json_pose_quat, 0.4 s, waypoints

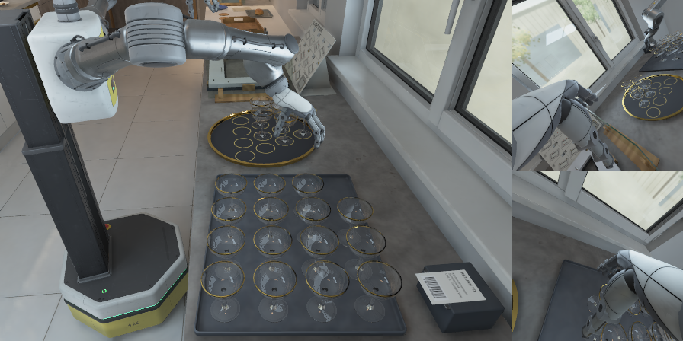R 619 -440 198, 0 1 -100, 77 -64 -1, 104, tips 9 -10 133, 25 112 135, 6 112 136, -11 113 132. L 517 347 384, 23 -21 -95, -71 63 -31, 104, tips 9 10 133, 25 -112 135, 6 -113 135, -11 -113 131. Base. Camera 227 -1237 704, 26 77 -58, 95 -32 0
{"right": {"position": [0.619, -0.440, 0.198], "rotation": [0.007, -0.904, -0.426, 0.000], "gripper": 0.104, "thumb": [0.009, -0.010, 0.133], "index": [0.025, 0.112, 0.135], "middle": [0.006, 0.112, 0.136], "ring": [-0.011, 0.113, 0.132]}, "left": {"position": [0.517, 0.347, 0.384], "rotation": [0.063, -0.404, 0.901, -0.144], "gripper": 0.104, "thumb": [0.009, 0.010, 0.133], "index": [0.025, -0.112, 0.135], "middle": [0.006, -0.113, 0.135], "ring": [-0.011, -0.113, 0.131]}, "base": [0.000, 0.000, 0.000]}

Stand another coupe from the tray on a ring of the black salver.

{"right": {"position": [0.615, -0.512, 0.189], "rotation": [0.002, -0.940, -0.342, 0.001], "middle": [0.006, 0.112, 0.135]}, "left": {"position": [0.517, 0.347, 0.385], "middle": [0.007, -0.113, 0.135]}}
